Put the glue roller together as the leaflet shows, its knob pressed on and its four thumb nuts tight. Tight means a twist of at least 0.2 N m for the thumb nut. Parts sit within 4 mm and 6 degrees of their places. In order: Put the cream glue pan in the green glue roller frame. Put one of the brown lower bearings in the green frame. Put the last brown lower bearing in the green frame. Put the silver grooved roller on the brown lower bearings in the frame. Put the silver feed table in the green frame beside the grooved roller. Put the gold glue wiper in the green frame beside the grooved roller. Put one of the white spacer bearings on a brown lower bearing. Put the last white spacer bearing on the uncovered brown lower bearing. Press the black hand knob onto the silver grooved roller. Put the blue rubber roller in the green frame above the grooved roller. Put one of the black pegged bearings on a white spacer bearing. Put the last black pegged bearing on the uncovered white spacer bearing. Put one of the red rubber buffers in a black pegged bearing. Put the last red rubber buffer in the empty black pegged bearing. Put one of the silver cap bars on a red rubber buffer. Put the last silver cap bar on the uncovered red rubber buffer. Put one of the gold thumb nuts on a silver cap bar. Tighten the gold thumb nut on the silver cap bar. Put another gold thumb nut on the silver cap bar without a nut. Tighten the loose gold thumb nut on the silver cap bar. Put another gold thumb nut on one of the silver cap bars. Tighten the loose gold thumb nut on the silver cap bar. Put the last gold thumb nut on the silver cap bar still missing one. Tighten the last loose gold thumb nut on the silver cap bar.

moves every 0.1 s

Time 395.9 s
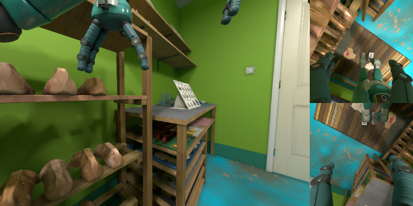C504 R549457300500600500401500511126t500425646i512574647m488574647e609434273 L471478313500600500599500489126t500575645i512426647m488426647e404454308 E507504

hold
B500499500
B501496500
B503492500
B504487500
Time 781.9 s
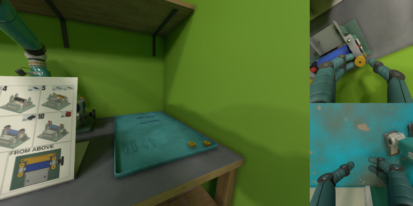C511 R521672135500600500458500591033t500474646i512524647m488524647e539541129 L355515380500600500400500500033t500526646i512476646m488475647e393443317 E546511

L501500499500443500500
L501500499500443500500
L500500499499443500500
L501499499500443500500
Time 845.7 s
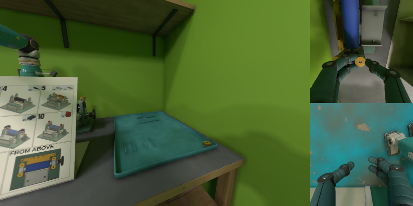C511 R521672135500600500458500591033t500474646i512524647m488524647e539541129 L361515367500600500536500407015t500516645i512483646m488486646e373457293 E546511

Lt500501500i500499500m500499500
Lt500502500i500498500m500498500
Lt500502500i500497500m500497500
Lt500503500i500496500m500496500
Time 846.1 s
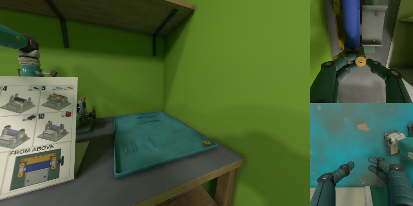C511 R521672134500600500458500591033t500474646i512524647m488524647e539541129 L361515367500600500536500407021t500519645i512480646m488483646e373457293 E546511

Lt500506500i500494500m500493500
Li500496500
Lm500495500
hold
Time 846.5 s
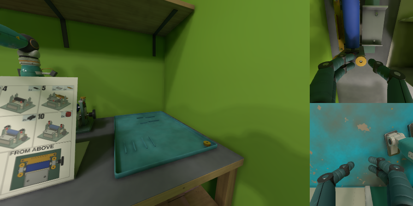C511 R521672134500600500458500591033t500474646i512524647m488524647e539541129 L361515367500600500537500407031t500525645i512476646m488477646e373457293 E546511

L500500500500498500500
L501500500500486500500m500499501
L501500500500471500500
L501499500500457500500e500500499
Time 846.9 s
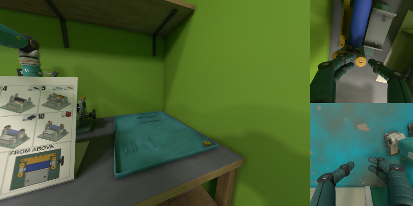C511 R521672135500600500458500591033t500474646i512524647m488524647e539541129 L361515367500600500563500422033t500525645i512476646m488475647e373456293 E546511

L501499500500448500500
L501500501500444500500
L500500501500443500500e501497501
L500500501500443500500
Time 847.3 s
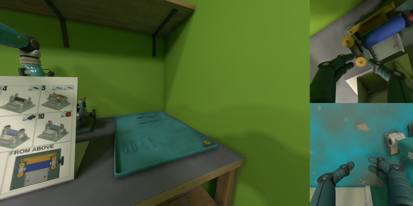C511 R521672134500600500458500591033t500474646i512524647m488524647e539541129 L361515367500600500600500495033t500525645i512476646m488475647e373455293 E546511

L500500501500443500500e501498500
L500499501500442500500
L499499501500443500500e501498501
L499500501500443500500
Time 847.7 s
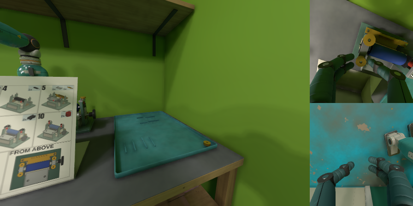C511 R521672135500600500458500591033t500474646i512524647m488524647e539541129 L361514368500600500569500572033t500525645i512476646m488475647e374453294 E546511

L499500500500442500500
L499500499500442500500e500497499
L499500500500443500500
L498501500500443500500
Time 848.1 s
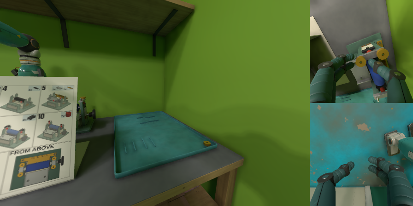C511 R522672135500600500458500591033t500474646i512524647m488524647e539541129 L361515368500600500490500600033t500525645i512476646m488475647e374451294 E546511

L498500500500443500500e501497501
L499499500500443500500
L499500500500443500500
L500500500500442500500e501496500
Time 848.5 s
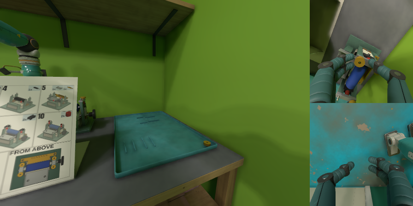C511 R521672135500600500458500591033t500474646i512524647m488524647e539541129 L360515368500600500418500557033t500525645i512476646m488475647e375449294 E546511

L501500499500443500500
L500500499500443500500
L500500499500442500500e502496501
L500500499500442499500
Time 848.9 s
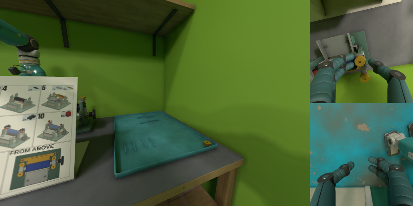C511 R521672135500600500458500591033t500474646i512524647m488524647e539540129 L360515367499600500401499486033t500525645i512476646m488475647e376447294 E546511

L500500499500443499500
L500499500500443500500e501494500
L501500500500444500500
L501500500500450500500
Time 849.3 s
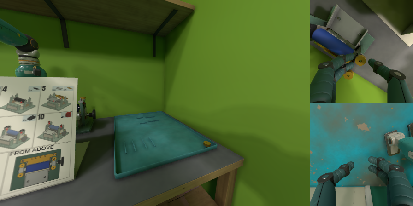C511 R522672135500600500458500591033t500474646i512524647m488524647e538541130 L360515367500600500454500411033t500525645i512476646m488475647e376445295 E546511

L501500499500459500500e502497500
L501500499500476500500
L500500500500492500500
hold
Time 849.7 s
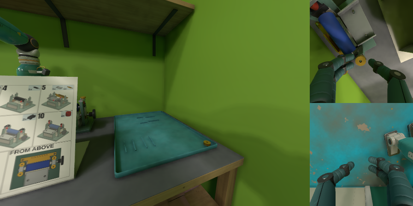C511 R521671135500600500458500591033t500474646i512524647m488524647e539540129 L361514367500600500482500402033t500525645i512476646m488475647e377443295 E546511

hold
L500501499t500497501i500503501m500505500
L500502499t500489501i500511501m500512500
L500502499t500489500i500512500
L500501500500502500500t500492497i500507498m500507498
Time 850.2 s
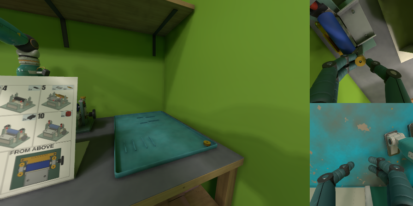C511 R521671135500600500458500591033t500474646i512524647m488524647e539540129 L361515367500600500482500402019t500518646i512482648m488483647e377443295 E546511

L500500499500514500500t500484493i500512495m500513495
L500500499500528500500t500478489i500517492m500517492
L500499499500542500500t500476488i500520491m500518492e497506499
L500499500500552500500t500476487i500522490m500519491
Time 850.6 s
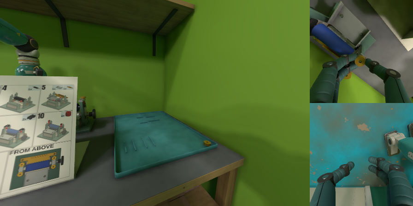C511 R521671134500600500458500591033t500474646i512524647m488524647e539540129 L361515367500600501446500416015t500516645i512482647m488485646e376444294 E546511

L500499500499556500500t500475486m500520491e498507500
L501499499499557500500i500523490
L501499499500557500500t500474486m500520491
L500499499500557501500i500524489e497506498
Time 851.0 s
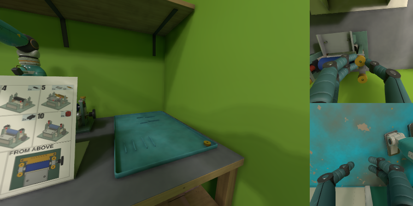C511 R522671134500600500458500591033t500474646i512524647m488524647e539540129 L361515367500600500401500484014t500515644i512483646m488485646e376447294 E546511

L500499498500557501500
L500498498500557500500e498506499
L500498498499557500500
L500499499500557501500e498506500
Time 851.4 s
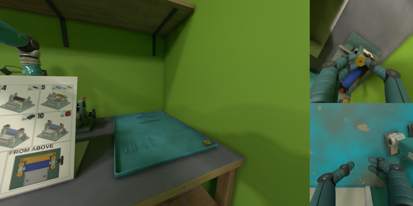C511 R521671134500600500458500591033t500474646i512524647m488524647e539540129 L361515368500600500423500564014t500515644i512483646m488486646e375449294 E546511

L499499498500557501500
L499499498500556501500
L498498498500556501500e498505499
L498498498500557500500
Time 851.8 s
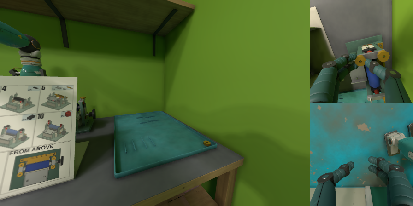C511 R521671134500600500458500591033t500474646i512524647m488524647e539540129 L362515368500600500497500600014t500515644i512482647m488486646e374451294 E546511

L497498499500557500500e498506499
L497498499500556501500
L497498499501550501500
L497499500501541500500e499504499
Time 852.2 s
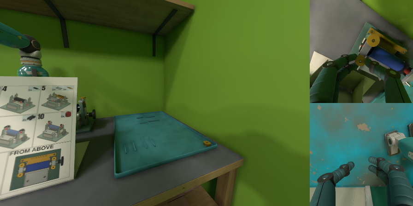C511 R521672134500600500458500591033t500474646i512524647m488524647e538541129 L362515367500600500570500571014t500515644i512483646m488486646e373453293 E546511

L497499500500524500500
hold
hold
hold
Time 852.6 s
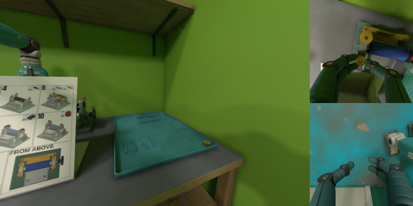C511 R521671135500600500458500591033t500474646i512524647m488524647e539540129 L362515367500600500584500555014t500515644i512483646m488487645e373454293 E546511

L497498501501511500500
L498498501501522500500
L498498501501527500500
L498498501500527501500e500502500
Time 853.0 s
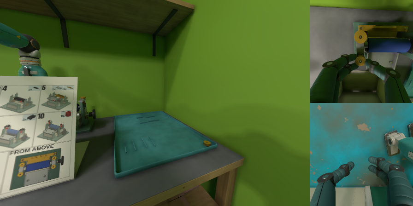C511 R521672135500600500458500591033t500474646i512524647m488524647e539540129 L362515367501600500595499531014t500515644i512483646m488487645e373454293 E546511

L498498501500517501500
L498498502501506500500
hold
hold
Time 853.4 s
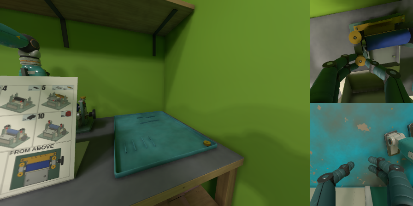C511 R521671135500600500458500591033t500474646i512524647m488524647e539540129 L362515367500600500599500517014t500516645i512483646m488487645e373454293 E546511

L498498501500511500500
L498498501500522500500
L499499501501528500500m500517493
L499499502501528500500i500527488m500514494e499504500
